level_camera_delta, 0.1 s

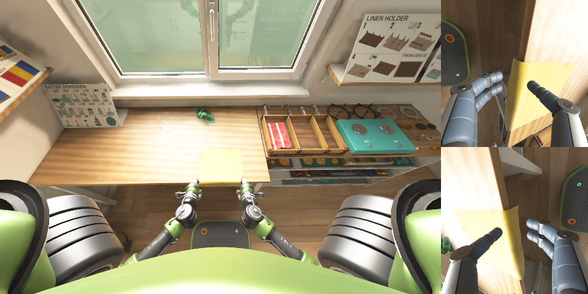R 118 813 239, -5 89 45, -5 45 -89, 41, tips 0 -29 146, 12 29 147, -12 28 146. L -126 813 240, 6 89 45, -5 -45 89, 41, tips 0 30 145, 12 -28 147, -12 -28 147. Base. Head 0 58. Camera 1645, 0 85 53, 100 0 0

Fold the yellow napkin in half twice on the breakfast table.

R500500500500500500501t500500499i500500500m500500500 L500500500500500500521t500528501i500507500m500507500
